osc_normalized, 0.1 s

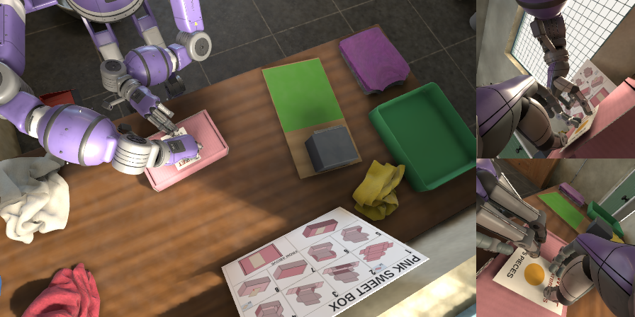R 582 -19 90, 1 0 -100, 1 100 0, 25, tips 17 27 124, 24 67 125, 7 66 125, -10 40 66. L 505 -23 117, 71 43 -56, -60 -6 -80, 34, tips 14 -20 124, 24 -70 125, 6 -69 125, -10 -40 66. Base. Camera 823 -44 843, -20 20 -96, 47 88 8

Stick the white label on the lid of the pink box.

[0.000, 0.000, 0.000, 0.000, 0.000, 0.000, 0.47, 0.000, 0.000, 0.000, 0.000, 0.000, 0.000, 0.000, 0.000, 0.000, 0.000, 0.000, 0.000, 0.000, 0.000, 0.000, 0.000, 0.000, 0.000, 0.32, -0.001, -0.009, -0.002, 0.000, 0.000, 0.000, 0.000, 0.000, 0.000, 0.000, 0.000, 0.000, 0.000, 0.000, 0.000]
